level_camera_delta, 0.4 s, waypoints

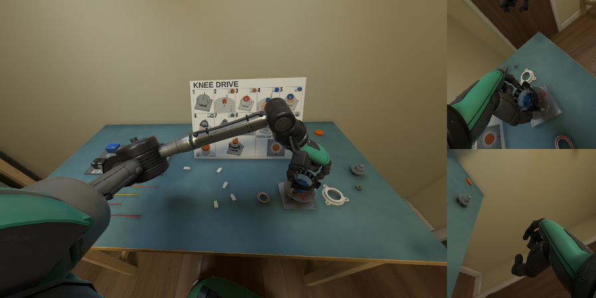R 556 318 120, 54 71 45, 8 -57 82, 22, tips 17 21 107, 17 73 108, 6 44 75, -10 40 66, -22 39 59. L 211 357 256, 1 100 1, -100 1 4, 37, tips 15 -12 124, 15 -82 125, 7 -45 62, -10 -43 56, -22 -41 51. Base. Head 22 36. Camera 450, -3 68 73, 100 5 0

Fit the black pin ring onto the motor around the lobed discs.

R500500500t500500500i500500500m500500500r500500500l500500500 L500508500500500500485t501481497i502519497m500500500r500501500l501500500 B500500500
